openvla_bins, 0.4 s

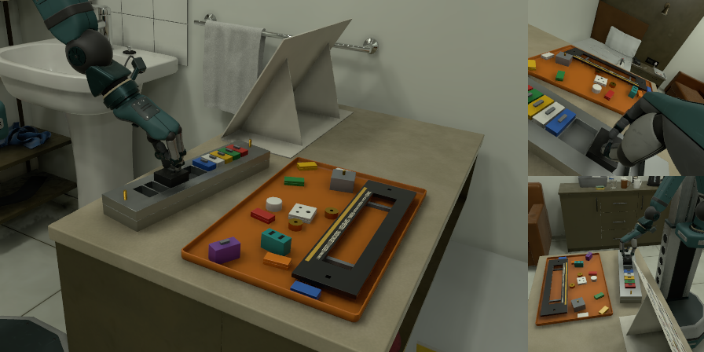R -169 -23 964, 12 77 62, 80 30 -53, 3, tips 15 33 124, 16 60 125, 7 44 75. Base. Camera 475, 6 -90 -43

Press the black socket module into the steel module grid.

128 131 130 128 128 128 9 128 128 128 128 128 128 128 128 128 128 128 128
